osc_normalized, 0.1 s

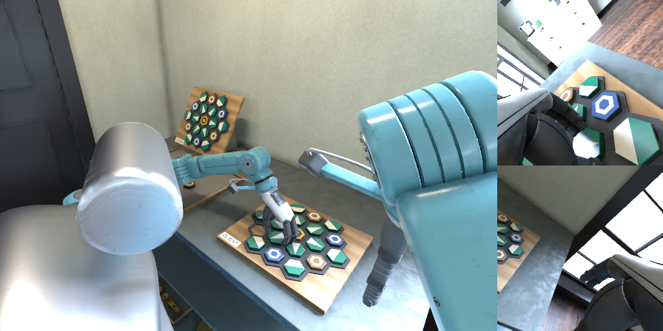R 481 -297 296, 0 0 -100, 100 0 0, 96, tips 15 -12 123, 21 106 124, 4 106 125. L 592 37 37, 0 0 -100, -24 97 0, 39, tips 15 -19 124, 21 -73 125, 5 -73 125. Base. Camera 199 -374 550, 51 73 -46, 83 -56 3

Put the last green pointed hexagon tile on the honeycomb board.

[0.000, 0.000, 0.000, 0.000, 0.000, 0.000, -1.00, 0.000, 0.000, 0.000, 0.000, 0.000, 0.000, 0.000, 0.000, 0.000, 0.000, 0.000, 0.000, 0.000, 0.000, 0.000, 0.49, 0.001, 0.044, 0.009, 0.001, -0.023, 0.005, -0.001, -0.013, 0.005, 0.000, 0.000, 0.000]
